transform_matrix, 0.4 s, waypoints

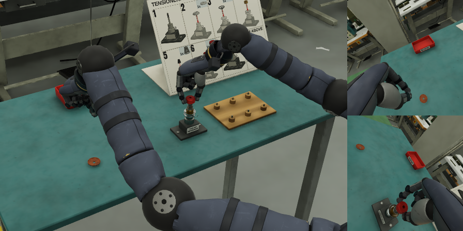R 701 -1 113, 0 0 -100, 91 42 0, 2, tips 2 35 125, 29 59 126, 7 44 71, -9 41 64, -21 41 57. L 736 290 183, 1 -18 -98, -100 0 -1, 0, tips 15 -40 124, 17 -51 125, 7 -44 68, -10 -41 61, -22 -40 55. Base. Camera -94 804 852, 60 -56 -58, -67 -74 3
right matrix: -0.422 0.907 -0.001 0.701 0.907 0.422 -0.001 -0.001 -0.001 -0.002 -1.000 0.113; gripper: 0.002; thumb: 0.002 0.035 0.125; index: 0.029 0.059 0.126; middle: 0.007 0.044 0.071; ring: -0.009 0.041 0.064; little: -0.021 0.041 0.057
left matrix: 0.003 -1.000 0.007 0.736 -0.985 -0.004 -0.175 0.290 0.175 -0.007 -0.985 0.183; gripper: 0.000; thumb: 0.015 -0.040 0.124; index: 0.017 -0.051 0.125; middle: 0.007 -0.044 0.068; ring: -0.010 -0.041 0.061; little: -0.022 -0.040 0.055
base: 0.000 0.000 0.000

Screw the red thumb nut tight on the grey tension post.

right gripper: 0.000; thumb: 0.012 0.037 0.123; index: 0.022 0.055 0.124
left thumb: 0.016 -0.044 0.123; index: 0.018 -0.047 0.124; ring: -0.010 -0.041 0.062; little: -0.021 -0.040 0.055
